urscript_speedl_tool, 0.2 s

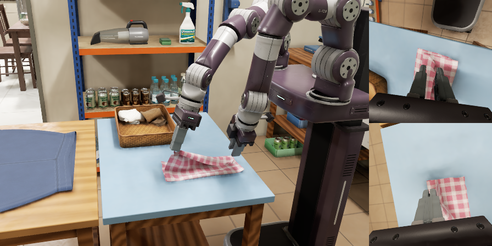R -12 488 942, -28 95 -17, -27 9 96, 2. L 183 531 1016, -12 91 39, 22 41 -88, 20. Base. Camera 1398, 1 40 92, 100 -3 0

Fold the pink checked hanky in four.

speedl(in_tool([0.008, 0.140, 0.081, -0.17, -0.16, 0.00]), a=5) # right
rq_move(253) # right
speedl(in_tool([0.000, 0.000, 0.000, 0.00, 0.00, 0.00]), a=5) # left
rq_move(201) # left
set_base([0.000, 0.000, 0.00])
